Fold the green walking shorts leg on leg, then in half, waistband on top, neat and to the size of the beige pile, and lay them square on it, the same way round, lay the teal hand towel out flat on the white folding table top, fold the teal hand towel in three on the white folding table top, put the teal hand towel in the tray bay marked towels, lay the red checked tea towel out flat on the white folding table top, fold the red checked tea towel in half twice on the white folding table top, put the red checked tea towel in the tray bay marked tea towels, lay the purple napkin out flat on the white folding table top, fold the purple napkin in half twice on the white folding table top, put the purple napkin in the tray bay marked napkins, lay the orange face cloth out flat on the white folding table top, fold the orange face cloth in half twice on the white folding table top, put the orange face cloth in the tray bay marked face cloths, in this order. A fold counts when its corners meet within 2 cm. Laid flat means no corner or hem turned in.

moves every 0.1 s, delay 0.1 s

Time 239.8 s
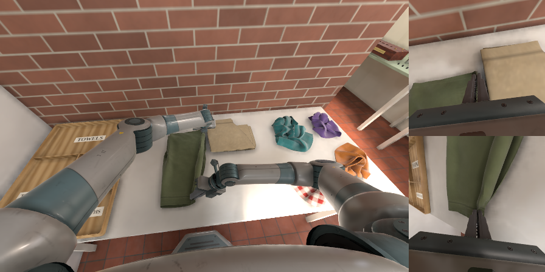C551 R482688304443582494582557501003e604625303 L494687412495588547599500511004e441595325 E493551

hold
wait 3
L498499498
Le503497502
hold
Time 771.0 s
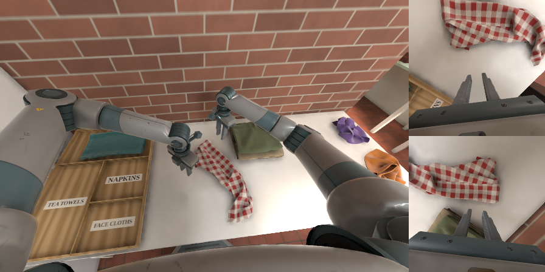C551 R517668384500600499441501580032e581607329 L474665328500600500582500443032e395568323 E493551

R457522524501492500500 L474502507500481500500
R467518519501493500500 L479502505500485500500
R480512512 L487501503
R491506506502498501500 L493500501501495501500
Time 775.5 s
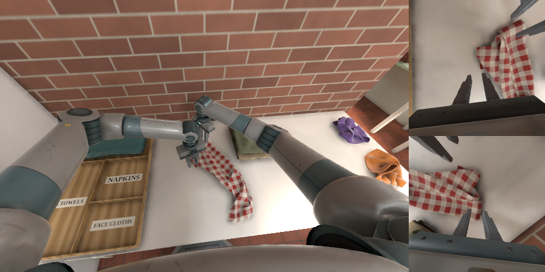C551 R496680386500600500433500574034e561609331 L482679344500600500590500543031e405584323 E493551

R501508499499501499500 L475490489500521500500
R501508499499501499504 L473489489500522500500
R502508499499501499500 L473488489499522500500
R502508499499501499500 L472488489499522500500
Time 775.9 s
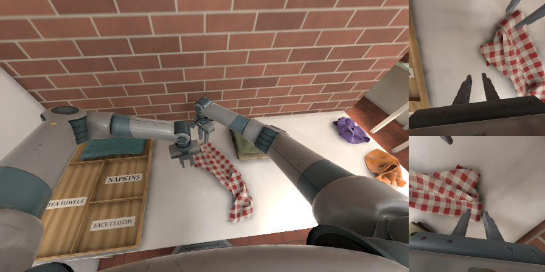C551 R497683386501600498433502575038e560610331 L474676341500600501597500523031e398580322 E493551

R502508499499501499500 L472488488499522500500e475483492
R500508499499501499503 L472488488500522500500e476482492
R500508499499501499500 L474489488500522500500
R501508499499501499500 L476491487500521500500
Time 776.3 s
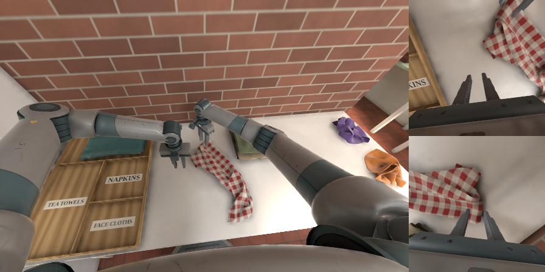C551 R497686386502600497434504575041e558610330 L466673338500600500600500499031e390576319 E493551

R502507499 L479492489500518500500
R501505499 L484493491500515500500
L490494493
R501501499500500500504
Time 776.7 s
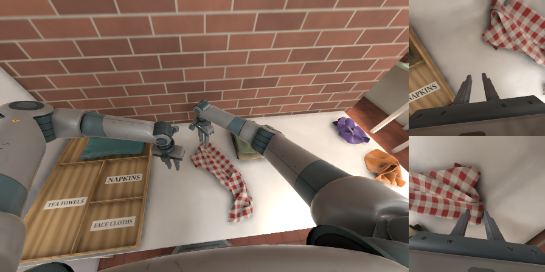C551 R497688386503600496435505576041e557611330 L459671335501600500598500479031e383572316 E493551

hold
R501499499500500500497
hold
hold
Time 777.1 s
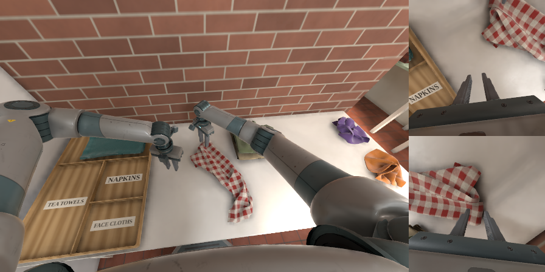C551 R497689386503600496435505576042e556611330 L458670334500600500597500477031e382571316 E493551

hold
R500499499
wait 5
L501499499
hold
hold
R501505498
R501511498
R501517498
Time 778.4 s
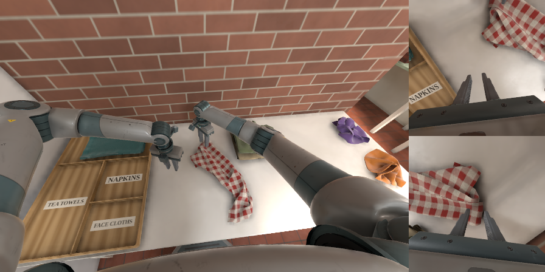C551 R497690386503600496435505576042e556611330 L458670334500600500597500477031e382571316 E493551

R500518499
R500513499
hold
R501503499
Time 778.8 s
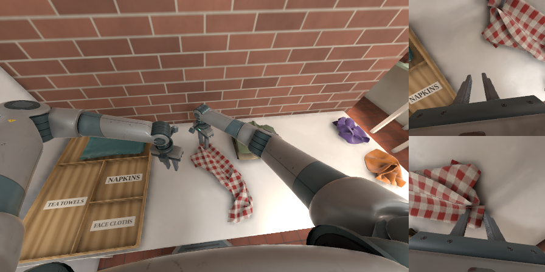C551 R497695386503600496435505576042e554612329 L458670334500600500597500477031e382571316 E493551

hold
hold
L501500500
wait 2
R501501499500500500493
hold
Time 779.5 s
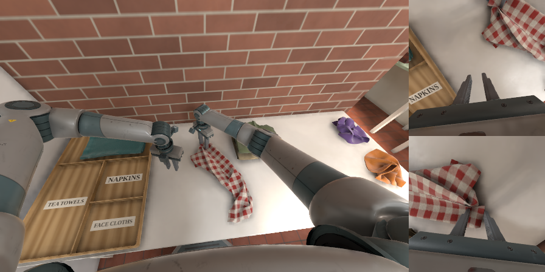C551 R497695387503600496435505576042e554613329 L458670334500600500597500477031e382571316 E493551

hold
hold
R501501499501501500493
hold
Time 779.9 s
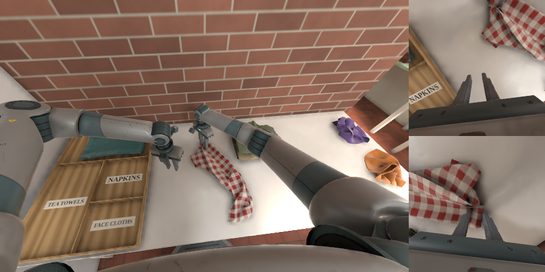C551 R497695387503600495435506576035e554612329 L458670334500600500597500477031e382571316 E493551

R501501499
hold
hold
R501501499500500500492
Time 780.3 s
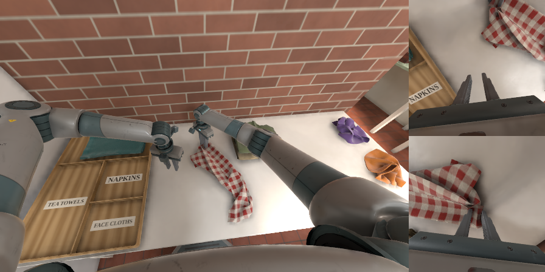C551 R497695386504600496436505576028e554613329 L458670334500600500597500477031e382571316 E493551

hold
R501501498500500500493
hold
R501501498501500500494
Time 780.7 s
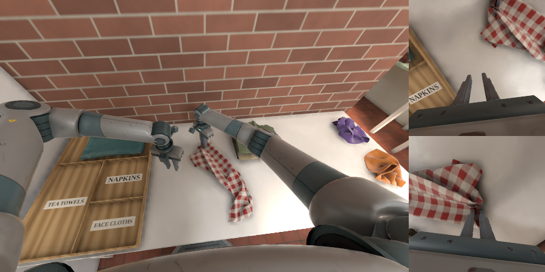C551 R497695386504600496436506576014e554612329 L458670334500600500597500477031e382571316 E493551

hold
R501502498
R502502497
hold
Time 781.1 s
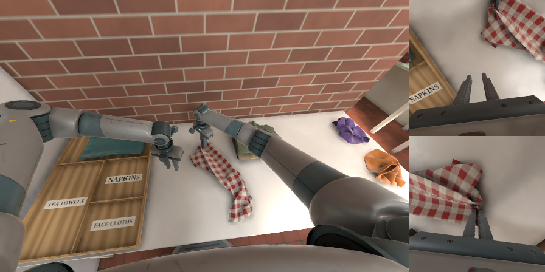C551 R497695386504600496435505576008e554613329 L458670334500600500597500477031e382571316 E493551

hold
hold
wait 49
R502498498
R502494498
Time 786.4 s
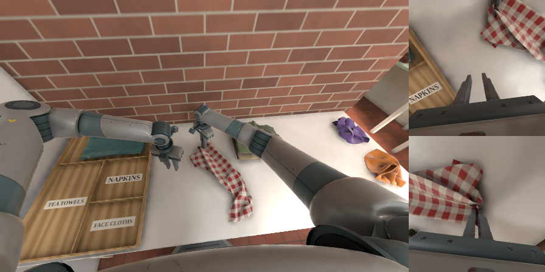C551 R497695386504600496435505576008e555613329 L458670334500600500597500477031e382571316 E493551

R502488498
R501480499500500500495
R500473500
R499469500
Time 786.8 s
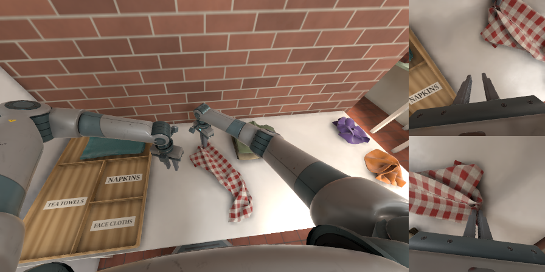C551 R498691386504600496436505576003e557612330 L458670334500600500597500477031e382571316 E493551

R499465500
R498460500
R498455500
R497451499
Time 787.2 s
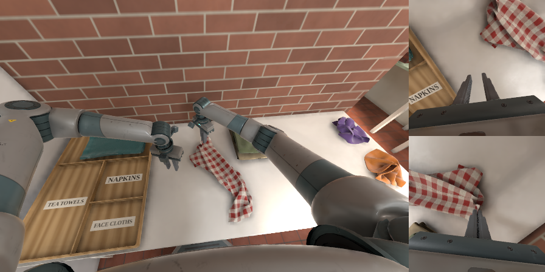C551 R497680386504600497435505576003e559608332 L458670334500600500597500477031e382571316 E493551

R496446500
R494444500
R494448500
R495456499
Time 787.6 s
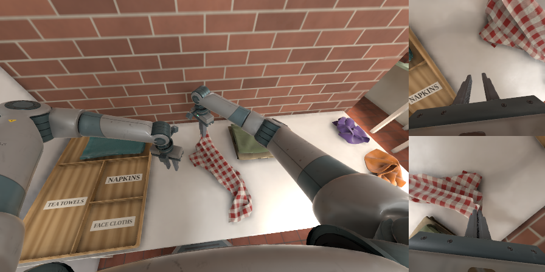C551 R495664386504600497435505576003e559602335 L458670334500600500597500477031e382571316 E493551

R497471498
R499484498
hold
hold
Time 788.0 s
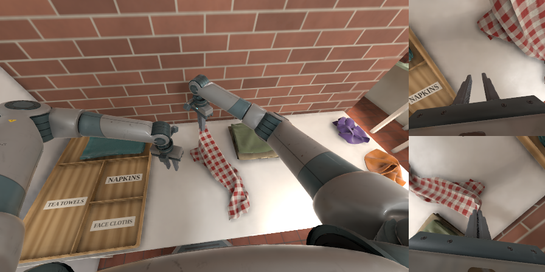C551 R494655386504600496435505576003e559599337 L458670334500600500597500477031e382571316 E493551

hold
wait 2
R496490496500503501500
R491481492501506501500e499488505
R486470487502509501500e503478509
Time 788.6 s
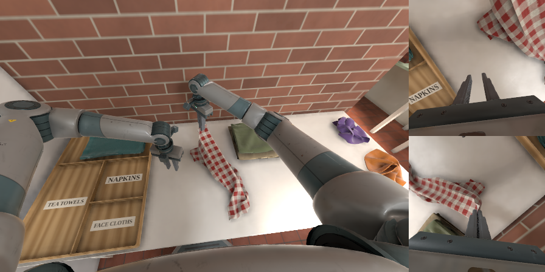C551 R494654386503600496437505577003e559598337 L458670334500600500597500477031e382571316 E493551

R484463483502512501500e506470513
R483459480502514502500e506465514
R483458479502516502500e506462514
R483457478503517503500e506459513
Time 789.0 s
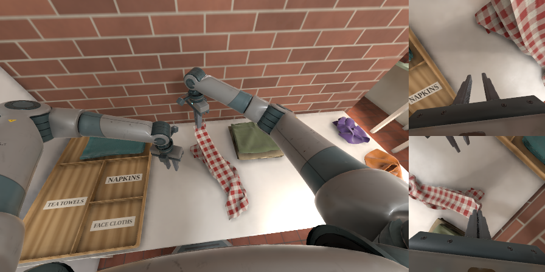C551 R489644382502600499445502583003e561591340 L458670334500600500597500477031e382571316 E493551

R482458477504519503500e504458512
R481458476505520503500e501461510
R481459476505520502500e497461509
R483466478504518502500e495469507
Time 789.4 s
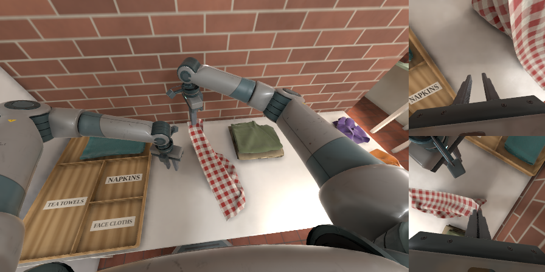C551 R483632376499600503462497592003e563578344 L458670334500600500597500477031e382571316 E493551

R487473483503515502500
R493483488502510501500
hold
hold
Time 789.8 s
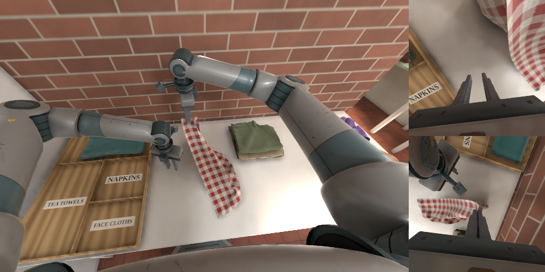C551 R479622370498600508479492597003e562570346 L459670334500600500597500477031e382571316 E493551

hold
hold
hold
hold
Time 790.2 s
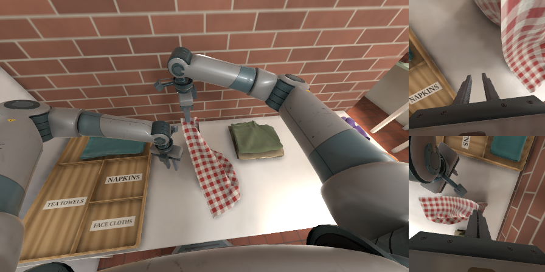C551 R479621369499600508480492598003e561569346 L458670334500600500597500477031e382571316 E493551

hold
hold
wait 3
L507498489500496501500
L514497477500492501500
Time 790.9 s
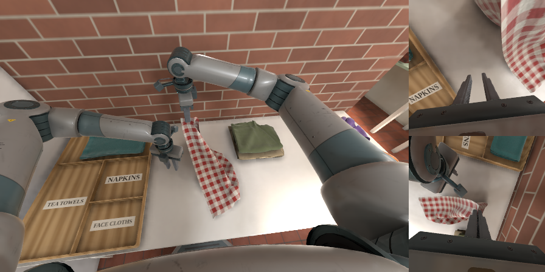C551 R479621369499600508480492598003e561569346 L458670334500600500597500477031e382571316 E493551

L524496463500486500500e514509506
L531495454500482500500
L537497451500479500500
L540500450500479500500
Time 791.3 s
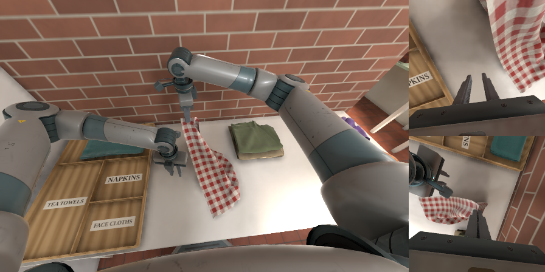C551 R479621369499600508480492598003e561569346 L466669324500600500600500492031e385573317 E493551

L543501452500480500500
L544501453500482500500
R500499499 L545503454500483500500e546530509
L546506455500485500500e549531507
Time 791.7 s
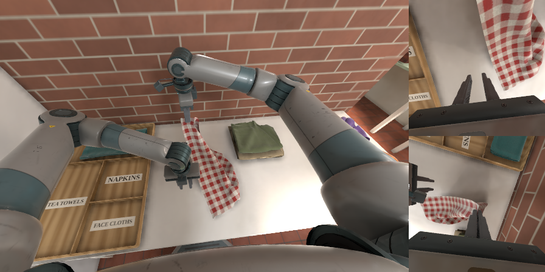C551 R478621369499600508480492598003e561569346 L480670307499600500599500515031e399584321 E493551

L549510457500486499500e553534504
L551512459500486499500e556537501
L553515462500486500500e558538497
L552517464500487500500e558537494
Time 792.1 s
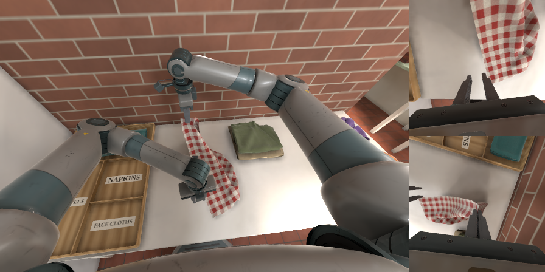C551 R478622370499600508480492598003e561570346 L496674295500600500595500530031e417596322 E493551

L547517470500489500500
L538515476500491500500
L525509485500494499500
hold
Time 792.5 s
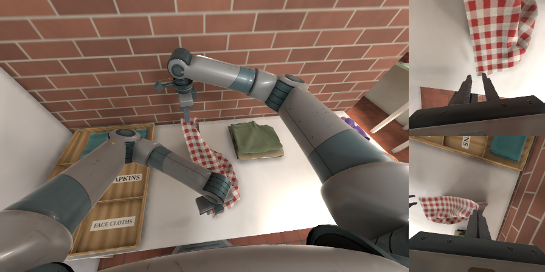C551 R478622370499600508480492598003e560570346 L507678287499600500592501540031e429604320 E493551

hold
L501500498
hold
hold
hold
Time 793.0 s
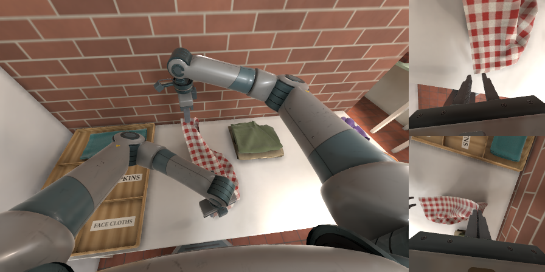C551 R478622370499600508480492598003e561570346 L510679286500600500591500542031e433606319 E493551

hold
L499500499
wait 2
L499508501500501500500
L499517503500502500500
L499528504500503500500
L499534505500504500504e497510494
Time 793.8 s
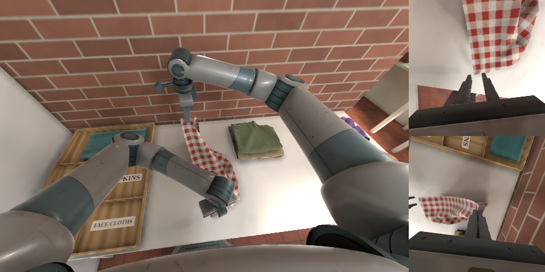C551 R478622370499600508480492598003e561570346 L509681286500600500591500541031e432607319 E493551

L499534502500504500500e498511493
L500532500501503500497e499511493
L500525498
L500518498
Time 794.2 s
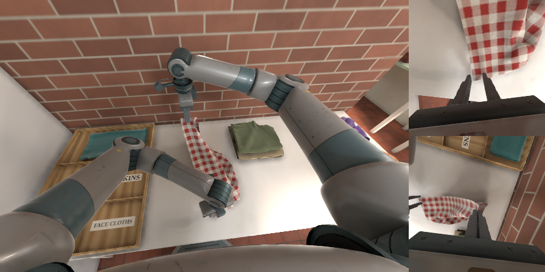C551 R478622370499600508480492598003e561570346 L509693288500600500593500537032e432611316 E493551

hold
L499506499
hold
hold
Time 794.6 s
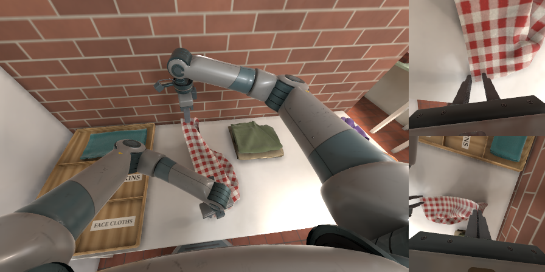C551 R478622370499600508480492598003e561570346 L510695288500600500593500537032e432612316 E493551

L499506499499500500494
hold
L500505499
hold
L500505499500500501494
